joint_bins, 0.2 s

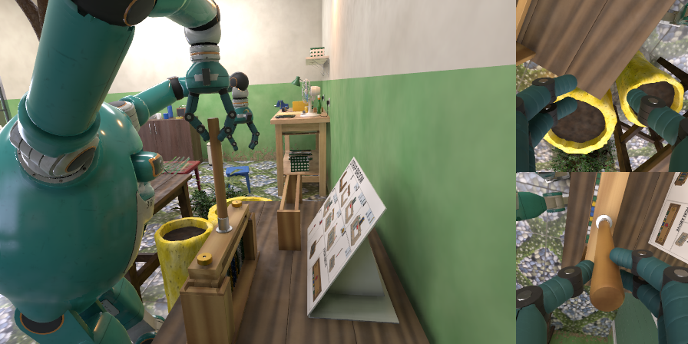R joints 146 77 -91 122 131 -90 79, 327 -158 408, 0 0 -100, 100 -10 0, 13, tips 0 -14 145, 12 15 146, -12 17 147. L joints 108 85 -80 105 -74 90 -126, 465 304 284, 0 -1 -100, -99 -16 0, 45, tips 0 32 145, 12 -31 147, -12 -31 147. Torso joints 449. Base. Camera 290 -819 504, 19 94 -28, 98 -21 -6

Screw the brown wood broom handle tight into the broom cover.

137 127 116 127 130 132 167 0 128 128 128 128 128 128 128 128 128 128 128 128 128 128 128 128 92 128 128 128 128 128 128 128 128 128 128 128 128 128
